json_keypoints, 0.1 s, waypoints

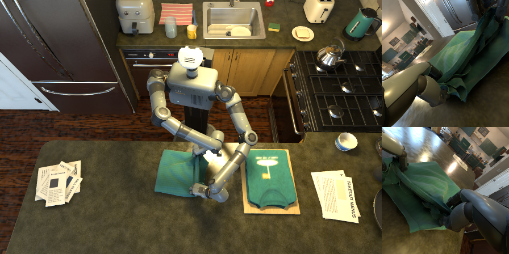R 405 127 68, 0 0 -100, 39 -92 0, 2, tips 17 39 123, 25 60 124, 6 54 125, -14 42 57. L 613 161 22, 0 -17 -99, 7 98 -17, 2, tips 18 -41 121, 25 -60 124, 6 -61 124, -13 -57 121. Base. Camera 907 213 1459, -44 -12 -89, -24 97 -1
{"right": {"points": [405.1, 127.7, 187.8, 400.5, 137.5, 67.8, 408.8, 117.5, 67.8], "thumb": [17.2, 39.0, 123.1], "index": [24.8, 60.5, 123.6], "middle": [5.6, 53.8, 125.3], "ring": [-13.5, 42.4, 56.8]}, "left": {"points": [612.6, 181.1, 140.1, 613.5, 172.2, 19.9, 612.0, 150.2, 23.7], "thumb": [17.9, -41.3, 120.6], "index": [24.7, -59.6, 123.9], "middle": [5.6, -60.7, 123.9], "ring": [-13.4, -56.5, 121.4]}, "base": [0.0, 0.0, 0.000]}

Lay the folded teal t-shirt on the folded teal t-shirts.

{"right": {"points": [406.5, 128.3, 187.4, 402.2, 137.2, 67.4, 409.9, 118.8, 67.4], "thumb": [22.3, 76.9, 102.1], "index": [23.8, 43.1, 116.1], "middle": [5.6, 32.5, 112.1], "ring": [-13.3, 42.6, 57.4]}, "left": {"points": [615.0, 180.6, 138.3, 615.4, 171.5, 18.2, 614.0, 151.8, 21.4], "thumb": [21.9, -70.5, 104.4], "index": [22.7, -38.0, 114.6], "middle": [5.6, -48.2, 118.8], "ring": [-13.5, -54.3, 120.5]}}
